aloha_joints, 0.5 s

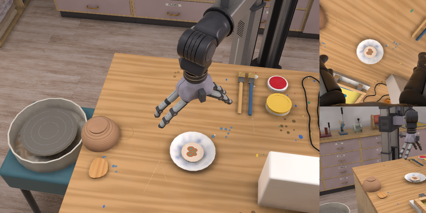R joints 69 231 249 0 -90 -146, 390 -897 164, 0 1 -100, 23 97 0, 126, tips 18 -100 127, 18 102 129, -18 102 129, -18 -102 129. Torso joints 940. Camera 873 -1312 1007, -52 33 -79, 57 82 -4
[1.207, 0.231, 0.249, -0.002, -1.577, -2.548, 1.00, 0.018, -0.100, 0.127, 0.018, 0.102, 0.129, -0.018, 0.102, 0.129, -0.018, -0.102, 0.129, 0.940]

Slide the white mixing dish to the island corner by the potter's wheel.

[1.184, 0.242, 0.260, 0.002, -1.568, -2.495, 1.00, 0.018, -0.102, 0.127, 0.018, 0.103, 0.128, -0.018, 0.103, 0.128, -0.018, -0.103, 0.128, 0.940]
